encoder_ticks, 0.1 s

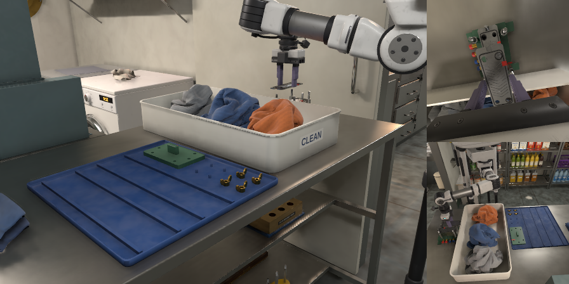R joints 5 102 94 91 78 86 15, 590 -423 156, 0 1 -100, -94 34 0, 49. Torso joints 664. Base. Camera 288 906 403, 39 -86 -33, -91 -40 -3
2101,3208,3115,3089,2936,3031,2214,49,664,0,0,2048

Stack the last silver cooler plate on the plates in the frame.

2162,3190,3134,3042,2952,3017,2201,38,664,0,0,2048
